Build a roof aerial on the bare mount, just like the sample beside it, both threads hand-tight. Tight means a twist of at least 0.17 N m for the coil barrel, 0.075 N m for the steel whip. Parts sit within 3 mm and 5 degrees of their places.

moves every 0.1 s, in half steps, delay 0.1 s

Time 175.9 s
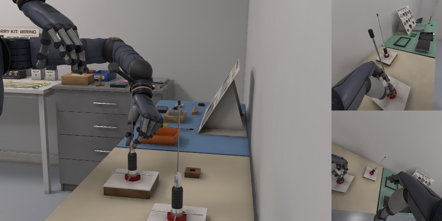C513 R444523460500600500589500455096t515488623i521606624m504606625r487607622l472604602e373499410 L479579498465590474440499580003t518466625i516443625m507455563r490458556l478458551e454527606

L503500495498578501500
L501500492498588501500
L498500491500596500500t496483494
L499500493500600500500
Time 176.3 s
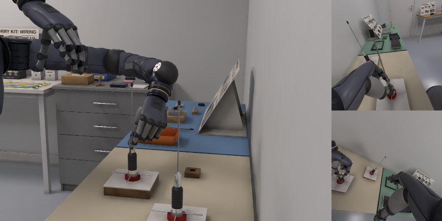C513 R444523460500600500589500455096t515488623i521606624m504606625r487607622l472604602e373499410 L479579498456590498495500600002t519466624i516443625m507455563r490457556l478458551e458536592

L499500493501588502500
L502498493500568500500t493484494
L503498497502538499500
hold
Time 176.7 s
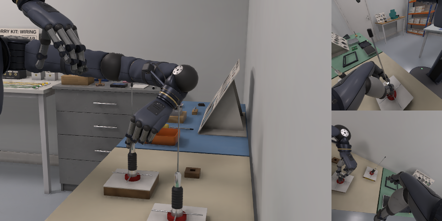C513 R443523460500600500589500455096t515488623i521606624m504606625r487607622l472604602e373499410 L478579497461590521550501587001t521465624i516444625m507455563r490457556l478458551e460537566

hold
hold
Lt495486495i502511496
Lt493491497i501504499m499501504
Lt493508502i501485503m499503520r500501502
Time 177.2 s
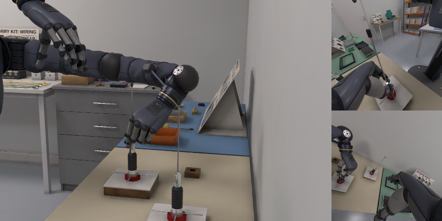C513 R443523460500600500589500455096t515488623i521606624m504606625r487607622l472604602e373499410 L478579498462590522552501586000t520464624i516444625m507455563r490457556l478458551e459537564

Lt494528502i503468503m498485549r500500503l501501502
Lt497541500i503459500m499452557r500502507
Lt501536498i505466497m500437539r500502508l500501504
Li505481496m502451513l500501503
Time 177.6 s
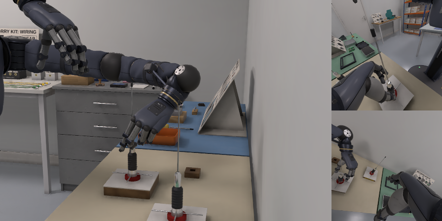C513 R444524459500600500589500455096t515488623i521606624m504606625r487607622l472604602e373499410 L479579497462590522551500586063t515496626i519408627m505429621r490459561l479459553e459537563

Lt500511497i504492498m501478500r500501503
Lm501493499r500500502l501502503
Lt500496500i501502500m500503499l501501504
L500500500500492500500t500486501i500512501m500512500
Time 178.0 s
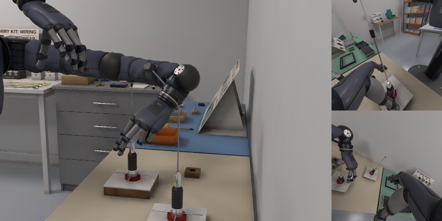C513 R444523460500600500589500455096t515488623i521606624m504606625r487607622l472604602e373499410 L478578497462590523551500586096t515511623i524395625m506394625r490460566l479461557e459537563

L501500502500480500500t500484501i500513500m500512500
L501500504500458500500t500487500i500511499m500513500e503502570
L504500507500434500500t500488500i500510500m500512500
L503500510500412500500t500486500i500513500m500512500
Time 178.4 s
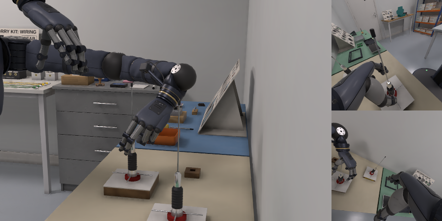C513 R444524459500600500589500455096t515488623i521606624m504606625r487607622l472604602e373499410 L479579497458590514531499595069t515494624i524411625m506410625r490460566l479461560e460537570

L500500510500398500500t500486500i500513500m500512500e477492641
L498498510500404500500t500489500i500512500m500512500e475470617
L495496507499418498500t500491500i500512500m500512500e475462589
L495498504499426498500t500496500i500507500e479466562
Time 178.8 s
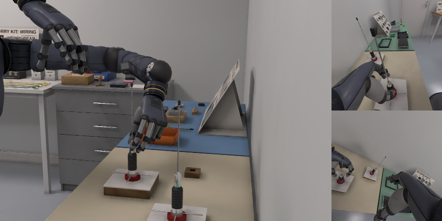C513 R444523460500600500589500455096t515488623i521606624m504606625r487607622l472604602e373499410 L479579498459590485463498593038t515478624i524426625m506425625r490460566l479461560e457535597

L495500504498434501500t500497499i500502499m500502499r500500499
L495500504498438501500t500501500i500502500m500501500
L495500504500440500500t500499500i500501500m500501500e494492518
Re500502500 L494500502500438500500t500493499i500504500m500504500r500500499l500500499e495520507
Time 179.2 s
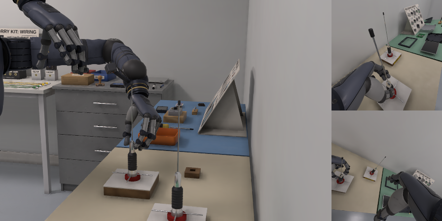C513 R444523460500600500589500455096t515488623i521606624m504606625r487607622l472604602e373499410 L478579498471590467424499565029t515475624i524432625m506430625r490460566l479461560e453528607

L494500502500428500500t501486497i499507499m500507498r500500497l500500497e501548494
L497500503502418499500t500499500i500501500m500501500r500500501l500500501e510554471
L498500501500418500500t500496499i500503499m500502499r499500500l500499500
L496498498500428500500t499506502i501497501m500499502r500500502l500500502
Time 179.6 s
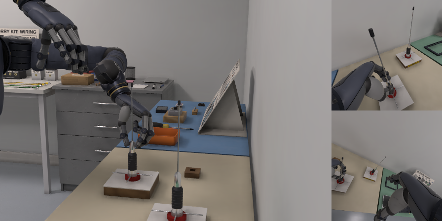C513 R444523460500600500589500455096t515488623i521606624m504606625r487607622l472604602e373499410 L478579499492590457401499516018t516468623i523436625m506435624r490460565l479461559e453536606

L496498498502450499500m500500501r500500501
L497500500502476499500
Li500499500
hold
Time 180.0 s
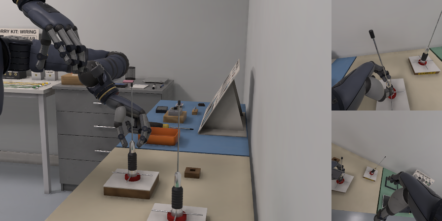C513 R444523459500600500589500455096t515488623i521606624m504606625r487607622l472604602e373499410 L478578499506590456401500486023t515472625i524434626m506434625r490460566l479461560e456539597

hold
Lt500494500i500505500m500505500
hold
L500500500t500494500i500505500m500505500
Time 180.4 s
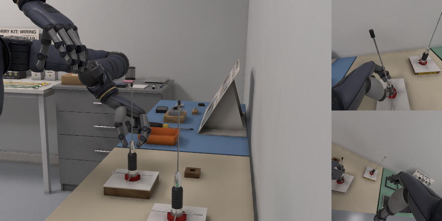C513 R444523460500600500589500455096t515488623i521606624m504606625r487607622l472604602e373499410 L478578499506590457401500486018t515470625i524436625m506437625r490460566l479461560e456539597

Lt500495500i500505500m500505500
Lt500499500i500505500m500505500
Lt500500499i500505500m500505500
Li500506499m500500499
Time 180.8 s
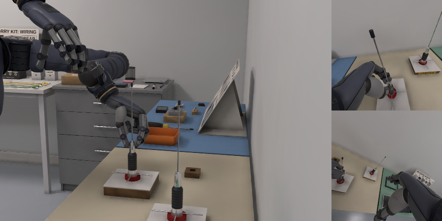C513 R444523460500600500589500455096t515488623i521606624m504606625r487607622l472604602e373499410 L478578499506590457401500486010t515467625i524442626m506442626r490460566l479461560e456539597

Lt501487497i499504499m500504498r500500499l500500499
Lt502477493i498507497m499508496r500500497l501500497
hold
L503500500500510500500i498508497r500500497l501499497
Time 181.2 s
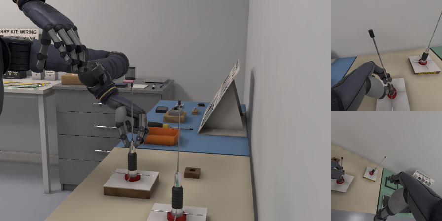C513 R444523460500600500589500455096t515488623i521606624m504606625r487607622l472604602e373499410 L478578499506590457401500486007t515465625i524444626m506443625r490460564l479461558e456539597

L506500501500530500500t502481493r500500497l501500497
L506502501501552502500t503480492i498509496m500509495r500500497e484488550
L507502499500572503500t502477491i498510496m500510495r500500497l500500498
L506502498498580501500t501474489i497511495m500511495r500500497l500500498e483472545
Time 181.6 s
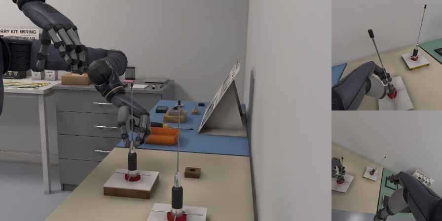C513 R444523460500600500589500455096t515488623i521606624m504606625r487607622l472604602e373499410 L478579499493590458401499514007t517465625i524443625m505443624r490460561l480461555e454538602

L505500496497576500500t499473489i497512495l500500498
L503500495498572501500t497473488m500509496r500499498l500499498
L505500496498568501500t496474489m500510496
L503500495497562500500
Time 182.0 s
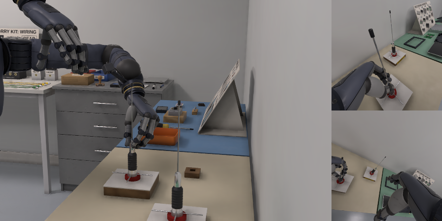C513 R444523460500600500589500455096t515488623i521606624m504606625r487607622l472604602e373499410 L479579498471590468423498564006t520465625i523444625m505444624r491460558l479460552e452533608

L502498496497552500500t492481493i499508497m501506498r499499499l500499499
L500498497500532500500t491478491i499509497m501506498
L499498498500512500500t489480492i499508497m501504499l500499499
L496498498t489477490i498509496m501505498r500499499
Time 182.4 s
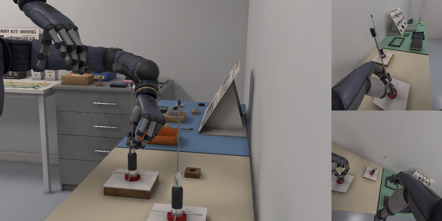C513 R444523460500600500589500455096t515488623i521606624m504606625r487607622l472604602e373499410 L479579498463590477446499584006t521466625i524443625m505445624r490459557l478459551e454536604

Lt490475489i497510496m500506497
L496498498498498501500t496482494i498508497m500505498
L496498498498492501500t498495498i500503499m500502499
L497498500500482500500t501501500i501500500m500499500r500501501
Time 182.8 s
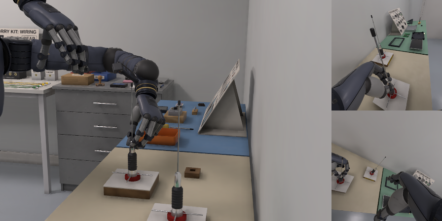C513 R444523460500600500589500455096t515488623i521606624m504606625r487607622l472604602e373499410 L479579498463590476445500584007t520465625i524443625m505445624r490458556l478458551e454536604

L496500501500464500500t500503500i500498500m500498500
L494500502501446502500t501503500i500496500m500496500
L493500504501436502500t500504500i500495500m500495500l500500501e493502514
L495500504500434500500t498505500i500493500m501492501r500501503l500501501e495528504
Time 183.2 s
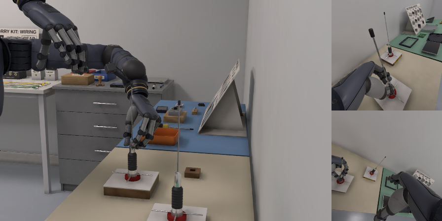C513 R444523460500600500589500455096t515488623i521606624m504606625r487607622l472604602e373499410 L478579498471590467422499563013t521469625i525440625m505442624r490459557l478458551e453534608

L495500504500428500500t496503499i499495500m501493501r500501506l500502505
L494500502502418499500t496501499m501496501r500500504l500501503
L494498499500420497500r500500503l501501505
L495498497499434498500t498500500r500500502l501501504
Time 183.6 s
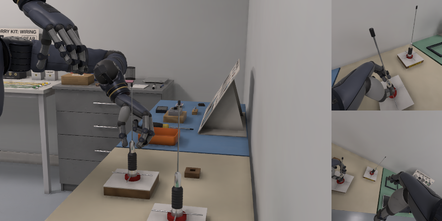C513 R444523460500600500589500455096t515488623i521606624m504606625r487607622l472604602e373499410 L478579499494590457401499512023t517472624i524434625m506434625r490460562l478460555e453538605

L497500500500456500500l501501504
L498502501503480500500r500500502l500500502
Lr500500502
hold
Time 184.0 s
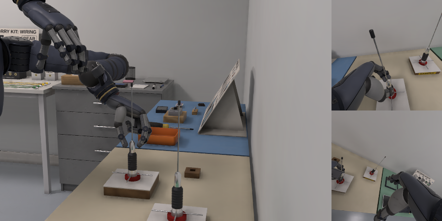C513 R444523460500600500589500455096t515488623i521606624m504606625r487607622l472604602e373499410 L478578499506590457401500485023t515472624i524434625m506435625r490460564l479461559e456541597

hold
Lt500495500i500505500m500505500r500500501
hold
Lt500495500i500505500m500505500
Lt500496500i500505500m500505500
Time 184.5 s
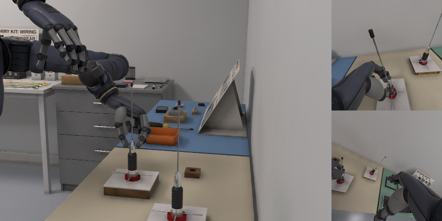C513 R444523460500600500589500455096t515488623i521606624m504606625r487607622l472604602e373499410 L478579499506590457401500486016t515469624i524438625m506438625r490460566l479461559e456541597

Lt500501500i500505500m500505500
Li500505500m500505500
Li500505500m500503500
Lt500493498i499503499m500503498
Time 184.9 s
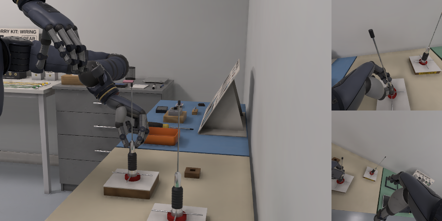C513 R444523460500600500589500455096t515488623i521606624m504606625r487607622l472604602e373499410 L478579499506590457401500486011t515469625i524443626m506443626r490460566l479461559e456541596

Lt501483495i498506497m499506496r500500498l500500498
Lt502474491i497510495m499510494r500500497l501500497
L500500500500512500500t502482494i498508496m499508496
L501500502500532500500r500500497l501499497
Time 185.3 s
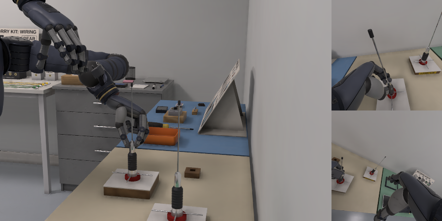C513 R444523459500600500589500455096t515488623i521606624m504606625r487607622l472604602e373499410 L478579499506590457401500487007t515466624i523444625m506444625r490460564l479461557e456541596

L504500502498554501500t501484494r500500497
L504502499500574503500t501482494m500509496l500500498e481478555
L506500498501582502500t500479492i498510496m500510495r500500497l500500498
L505500496498578501500t499476491i498512496l500500498e490478526
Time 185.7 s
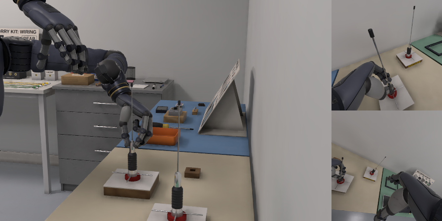C513 R444523460500600500589500455096t515488623i521606624m504606625r487607622l472604602e373499410 L479579499486590460405498530007t519466624i523444625m505445624r490460561l479460554e453538606

L502500496497574500500t496476490i498512495r500499497l500499498
L501498494497568500500t494476490l500499498
L501498494498562501500t492477490i498513495m501508497
L498496494498550501500t490476490m501506498r499499499l500499499
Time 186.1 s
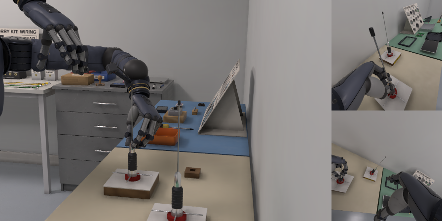C513 R444523460500600500589500455096t515488623i521606624m504606625r487607622l472604602e373499410 L479579499467590472433499574005t523466624i524444625m505447622r491459558l479459552e453536607

L496496495497528500500
L493496495
L492496496498502501500t489476490m500504499r500499499
hold
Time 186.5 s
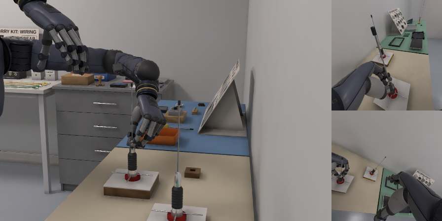C513 R444524460500600500589500455096t515488623i521606624m504606625r487607622l472604602e373499410 L480579499463590477446500584005t522466624i525443625m506448623r490459557l478458551e454537604

hold
L497498500500500500500
L496500498t509481493i496514495m500509496r500499499
hold
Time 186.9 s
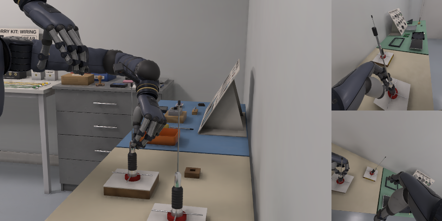C513 R444524459500600500589500455096t515488623i521606624m504606625r487607622l472604602e373499410 L480579498463590477446500584000t508456621i525444625m506446624r490458556l478458551e454537604

Li497513495m499511495
Lt509483493i497514495m498511495
hold
Lm498512494
L492498499501496502500t508487495i497511496m499508496r500500501l500500501
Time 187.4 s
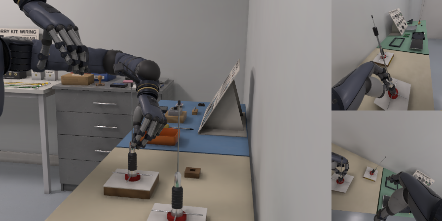C513 R444524460500600500589500455096t515488623i521606624m504606625r487607622l472604602e373499410 L480579499463590476446500584000t509456621i525444626m506447625r490457556l478458551e454538604

L487498497500488503500t507500500i499501499m500498499r500501504l501502503
L486498499501470502500t506513502i501490500m501489500r500502508l501503505
L486498502501452502500t506516503i501491499m501488501r500502505l500501504
L486498502500440500500t508518504i500490499l500501503e491500518
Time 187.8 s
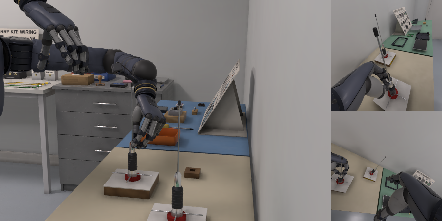C513 R444524460500600500589500455096t515488623i521606624m504606625r487607622l472604602e373499410 L480579499466590473437499578000t508457621i524442626m505444624r490459560l479460554e453536606

L489500499500432500500t507513503i499496500r500500502e494524508
L494500502500426500500t502503500l500500502e500534490
L497500503502418499500t499499500r500500502
L497498503500418497500t498497499i500501500r500500502l501500502
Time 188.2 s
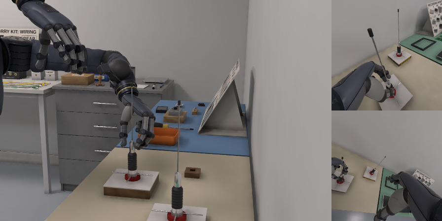C513 R443523460500600500589500455096t515488623i521606624m504606625r487607622l472604602e373499410 L478579499482590460408499540027t517476625i524433625m506435626r490459564l478461557e452540608

L494496499499430498500t499498500l501500502
L496498498500448500500
L497500500502474499500r500500501
L500502500502492499500
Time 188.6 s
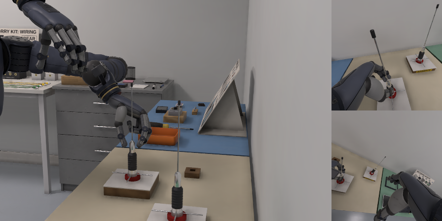C513 R444523459500600500589500455096t515488623i521606624m504606625r487607622l472604602e373499410 L478578499504590456401499490023t515473624i524434625m506435626r490459566l479461559e455544598

hold
hold
Lt500494500i500505500m500506500
hold
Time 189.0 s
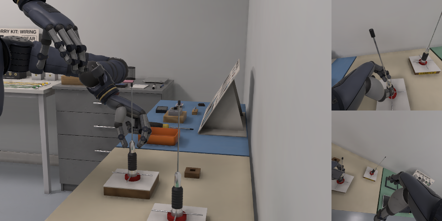C513 R444523460500600500589500455096t515488623i521606624m504606625r487607622l472604602e373499410 L478579499506590457401500486023t515472625i524434625m506435626r490460566l479461560e455544597

Li500506500m500506500
Lt500495500i500506500m500506500
Lt500500499i500506500m500506500
Li499506500m500504500
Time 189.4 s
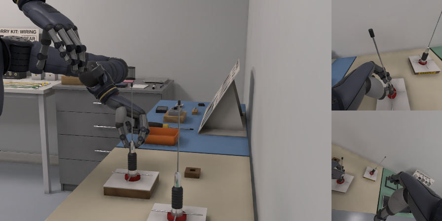C513 R444523460500600500589500455096t515488623i521606624m504606625r487607622l472604602e373499410 L478579499506590457401500486011t515467625i524441626m506442626r490460566l479461560e455544596

L500500500500506500500t500497499
L500500500500526500500t501486497i499505498m500506497r500500498l500500499
L502500499501548502500t502476493i498508496m499510495r500500497l500500497e487482547
L504500499501568502500t502472489i497511494m499513492
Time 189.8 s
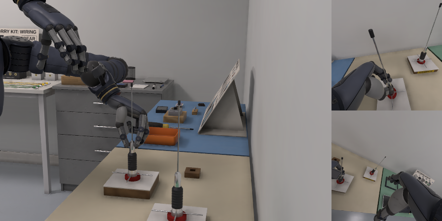C513 R444523459500600500589500455096t515488623i521606624m504606625r487607622l472604602e373499410 L478579499502590457400500494008t515467624i524444626m506444626r490460566l479461560e455544599

L506502498498580501500i497512495r500500497l501500497e483474548
L505500496498580501500t500474489r500500497l501499497
L503498497498574501500
L502498496498570501500t497475489m499513494r500500497l500500498
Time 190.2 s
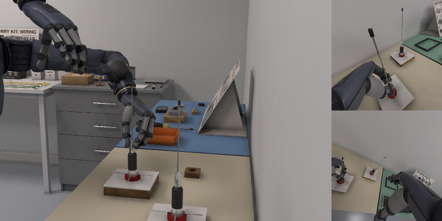C513 R444523460500600500589500455096t515488623i521606624m504606625r487607622l472604602e373499410 L479579499479590463412499547006t519465625i523444625m506444625r490460562l479461556e452538608

L502498496497564500500t495475489l500500498
L499496496497556500500t493474489m499511495r500500497l500500498
L497496497498534501500t490474489m500510496l500499498
hold
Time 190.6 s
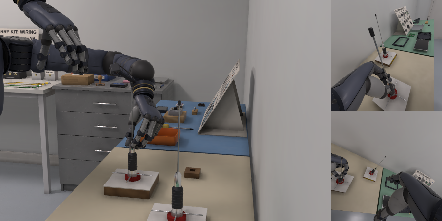C513 R444524460500600500589500455096t515488623i521606624m504606625r487607622l472604602e373499410 L479579498465590475442500582005t524466625i523445625m505446624r491460559l479460553e453539605

Lt488474489m500508497r499499499l500499499
L494496502500502503500
Lt486474489i498510496m500508497l500499499
L496496501t486474488r500499499
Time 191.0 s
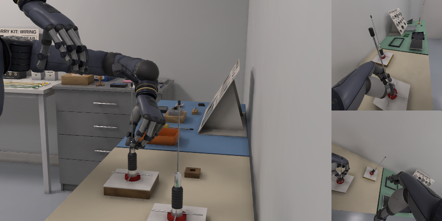C513 R444523460500600500589500455096t515488623i521606624m504606625r487607622l472604602e373499410 L479579498463590477446500584005t523465625i523445625m505446624r490459557l479459552e453540604

L497496503t493480493i499508497m501506498
L504494505t496493498i499503499m500502499
L513492510t502501500i499500500m499500499r500501501l500501501
L528488521t502502500i499499499m499499499
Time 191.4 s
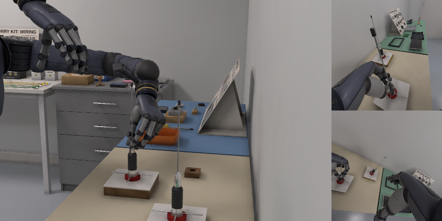C513 R444523460500600500589500455096t515488623i521606624m504606625r487607622l472604602e373499410 L479579498463590477447500585007t521466625i524443626m505445625r490458556l478458551e453540604

L544482534t502503499i500499499m499496500
L542474548t501504499i500497499m500495500
L536462556t496510500i500488500m500487501r500500502l501501503e490480526
L527454564t494517500i500482500m501480501r500499504
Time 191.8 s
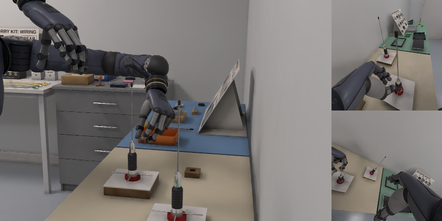C513 R444523460500600500589500455096t515488623i521606624m504606625r487607622l472604602e373499410 L487575505462590477447499585012t523469624i524441625m504443624r490459557l478459552e453539606

L520452564t494515500i500483500m501482501r500500505
L514456558t496509500l501502503
L513464547t497503500m501495500
L510476534m501498500r500500502l500501503
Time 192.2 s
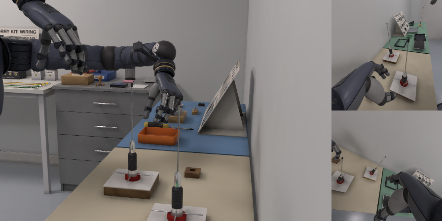C513 R444523460500600500589500455096t515488623i521606624m504606625r487607622l472604602e373499410 L492565518462590477447500585048t517485624i524422625m505422625r490459562l479461555e450535613

L505482522r500500502
L502490512r500500502
Lr500500502l500499501
hold
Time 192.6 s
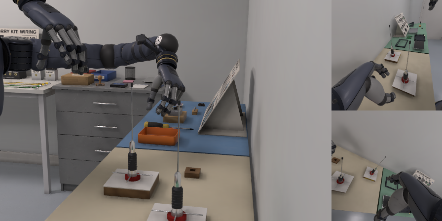C513 R444523460500600500589500455096t515488623i521606624m504606625r487607622l472604602e373499410 L493561524462590477447499585050t515486625i524421625m506421625r490460565l479462558e449534615

Ll500499501
hold
hold
hold
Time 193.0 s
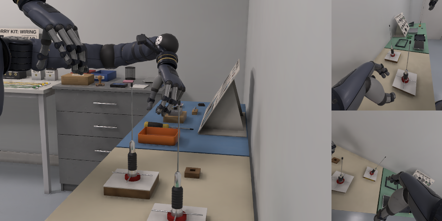C513 R444523460500600500589500455096t515488623i521606624m504606625r487607622l472604602e373499410 L493561524462590477447499585050t515486625i524421625m506421625r490459566l478461559e449534615

hold
hold
hold
hold
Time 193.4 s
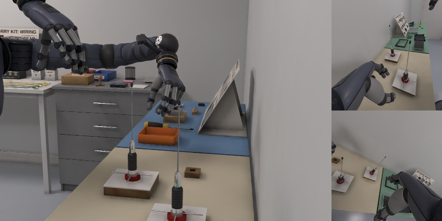C513 R444523460500600500589500455096t515488623i521606624m504606625r487607622l472604602e373499410 L493561524462590477447499585050t515486625i524421625m506421625r490459566l478461559e449534615

done
